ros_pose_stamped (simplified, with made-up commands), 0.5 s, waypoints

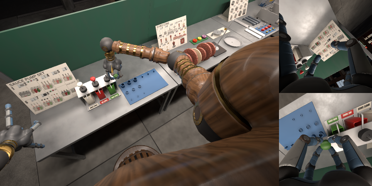R 717 -156 1031, -1 -1 -100, 91 42 -1, 32, tips 0 -24 178, 25 0 179, 0 27 178, -26 0 178. L 570 440 1081, 75 2 -66, -3 100 0, 57, tips 0 39 179, 146 0 158, 0 -38 179, -145 0 158. Base. Camera 96 -30 1773, 45 -25 -86, -48 -88 0
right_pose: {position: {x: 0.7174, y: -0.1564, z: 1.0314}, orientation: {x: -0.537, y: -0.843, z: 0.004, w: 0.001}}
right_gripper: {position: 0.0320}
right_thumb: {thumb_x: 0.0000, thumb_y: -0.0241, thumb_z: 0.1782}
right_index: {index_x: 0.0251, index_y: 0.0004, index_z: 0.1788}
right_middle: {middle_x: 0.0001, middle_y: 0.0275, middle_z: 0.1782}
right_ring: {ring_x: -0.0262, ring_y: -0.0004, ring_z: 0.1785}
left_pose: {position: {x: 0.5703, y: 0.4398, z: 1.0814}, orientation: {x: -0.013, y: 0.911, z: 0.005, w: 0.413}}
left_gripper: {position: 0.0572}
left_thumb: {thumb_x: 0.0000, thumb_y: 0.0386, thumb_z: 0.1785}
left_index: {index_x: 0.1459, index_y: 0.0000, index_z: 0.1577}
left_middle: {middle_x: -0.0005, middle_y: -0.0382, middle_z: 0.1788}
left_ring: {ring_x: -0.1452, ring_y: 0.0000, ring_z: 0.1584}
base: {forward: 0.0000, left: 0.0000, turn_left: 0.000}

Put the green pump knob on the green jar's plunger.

right_pose: {position: {x: 0.7591, y: -0.0953, z: 1.0810}, orientation: {x: -0.501, y: -0.865, z: 0.000, w: -0.001}}
right_gripper: {position: 0.0174}
right_thumb: {thumb_x: 0.0000, thumb_y: -0.0148, thumb_z: 0.1736}
right_index: {index_x: 0.0088, index_y: 0.0004, index_z: 0.1705}
right_middle: {middle_x: 0.0002, middle_y: 0.0122, middle_z: 0.1709}
right_ring: {ring_x: -0.0106, ring_y: -0.0003, ring_z: 0.1705}
left_pose: {position: {x: 0.5701, y: 0.4395, z: 1.0817}, orientation: {x: -0.012, y: 0.910, z: 0.005, w: 0.415}}
left_gripper: {position: 0.0577}
left_thumb: {thumb_x: 0.0000, thumb_y: 0.0388, thumb_z: 0.1786}
left_index: {index_x: 0.1459, index_y: 0.0000, index_z: 0.1579}
left_middle: {middle_x: -0.0004, middle_y: -0.0386, middle_z: 0.1789}
left_ring: {ring_x: -0.1465, ring_y: 0.0000, ring_z: 0.1579}
base: {forward: 0.0001, left: 0.0002, turn_left: 0.000}
